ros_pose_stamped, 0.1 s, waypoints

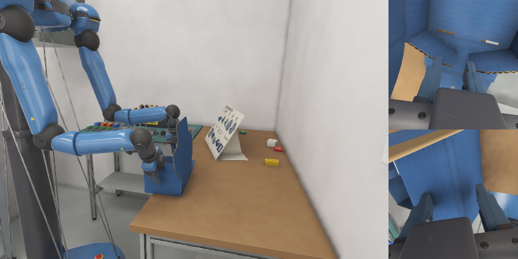R 502 -85 91, 14 55 -82, -6 -82 -57, 64. L 545 166 78, 17 -2 -99, -98 8 -17, 33. Base. Camera 707 -943 507, -8 96 -25, 100 9 3
right_pose: {position: {x: 0.5017, y: -0.0850, z: 0.0911}, orientation: {x: -0.953, y: 0.050, z: -0.056, w: 0.294}}
right_gripper: {position: 0.0638}
left_pose: {position: {x: 0.5454, y: 0.1661, z: 0.0783}, orientation: {x: -0.677, y: 0.731, z: -0.063, w: 0.056}}
left_gripper: {position: 0.0327}
base: {forward: 0.0000, left: 0.0000, turn_left: 0.000}

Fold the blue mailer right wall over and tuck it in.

right_pose: {position: {x: 0.5029, y: -0.0721, z: 0.0824}, orientation: {x: -0.962, y: 0.050, z: -0.053, w: 0.262}}
right_gripper: {position: 0.0640}
left_pose: {position: {x: 0.5429, y: 0.1662, z: 0.0717}, orientation: {x: -0.678, y: 0.732, z: -0.053, w: 0.048}}
left_gripper: {position: 0.0341}
base: {forward: -0.0002, left: 0.0001, turn_left: 0.000}
